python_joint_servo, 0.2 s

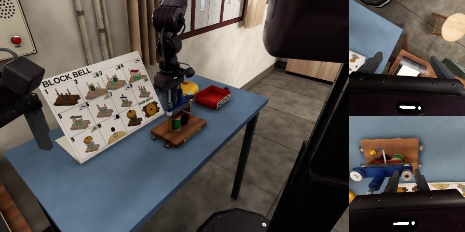R joints 98 18 -133 105 -49 -2 -167, 402 -89 972, 0 0 -100, 35 94 0, 36. L joints -31 124 12 100 -62 24 119, 450 441 1158, 0 0 -100, 0 100 0, 110. Torso joints 915. Base. Camera 180 572 1382, 25 -79 -56, -96 -29 0
right.servo_j([1.714, 0.317, -2.313, 1.828, -0.860, -0.036, -2.908])
right.gripper.move(0.036)
left.servo_j([-0.542, 2.166, 0.213, 1.746, -1.075, 0.423, 2.083])
left.gripper.move(0.110)
torso.move(0.915)
base.move(0.000, 0.000, 0.000)

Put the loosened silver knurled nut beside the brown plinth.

right.servo_j([1.715, 0.316, -2.312, 1.825, -0.862, -0.031, -2.909])
